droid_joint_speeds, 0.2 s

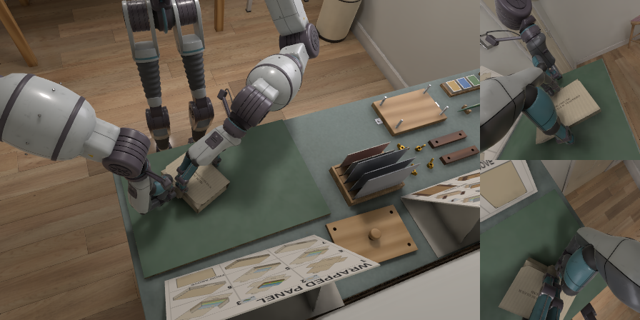R joints 107 44 -119 106 85 -57 127, 609 -125 49, -26 62 -74, 34 -66 -67, 0, tips 30 55 100, 26 60 154, 9 55 93. L joints 36 27 -37 114 51 -63 -19, 570 -34 51, 10 -20 -97, -43 88 -22, 108, tips 21 7 153, 30 -122 155, 6 -120 155. Torso joints 525. Base. Camera 1029 -133 940, -46 22 -86, 30 95 8

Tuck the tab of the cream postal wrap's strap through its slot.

[0.00, 0.00, 0.00, -0.01, 0.01, 0.00, -0.01, 1.00, 0.000, 0.000, 0.000, 0.000, 0.000, 0.000, 0.000, 0.000, 0.000, 0.07, -0.04, -0.06, -0.05, -0.06, -0.14, 0.08, 0.08, 0.000, 0.000, 0.000, 0.000, 0.000, 0.000, 0.000, -0.006, 0.002, 0.000, 0.000, 0.000, 0.00]
